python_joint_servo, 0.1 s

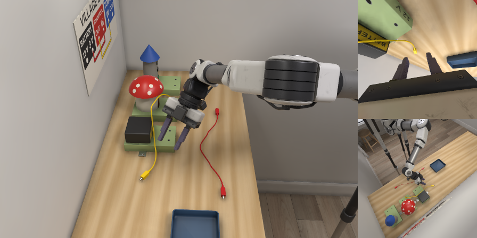R joints -36 109 115 105 -69 -82 34, 802 19 87, 36 49 -79, -91 35 -20, 46. Torso joints 644. Base. Camera 654 736 763, 13 -77 -63, -99 -16 0
arm.servo_j([-0.627, 1.897, 2.007, 1.837, -1.211, -1.428, 0.599])
arm.gripper.move(0.046)
torso.move(0.644)
base.move(0.000, 0.000, 0.000)

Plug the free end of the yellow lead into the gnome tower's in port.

arm.servo_j([-0.604, 1.883, 2.053, 1.786, -1.160, -1.429, 0.770])
